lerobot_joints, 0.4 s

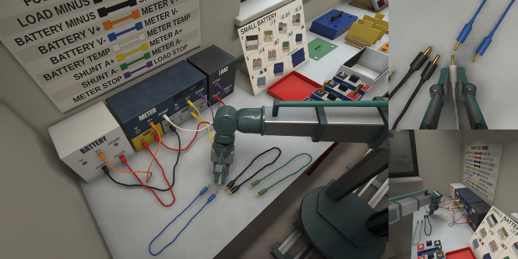R joints 48 83 110 110 23 -84 -92, 567 -442 18, 29 26 -92, 66 -75 0, 11. Torso joints 680. Base. Camera 789 -233 700, -33 -51 -80, -79 61 -6
{"j1.pos": 48.0, "j2.pos": 83.1, "j3.pos": 109.7, "j4.pos": 109.7, "j5.pos": 22.9, "j6.pos": -83.5, "j7.pos": -91.9, "grip.pos": 12, "t1.pos": 680.0, "forward.pos": 0.0, "left.pos": 0.0, "turn_left.pos": 0.0}

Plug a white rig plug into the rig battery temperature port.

{"j1.pos": 47.8, "j2.pos": 85.8, "j3.pos": 106.1, "j4.pos": 106.1, "j5.pos": 22.5, "j6.pos": -84.4, "j7.pos": -85.4, "grip.pos": 0, "t1.pos": 680.0, "forward.pos": 0.0, "left.pos": 0.0, "turn_left.pos": 0.0}
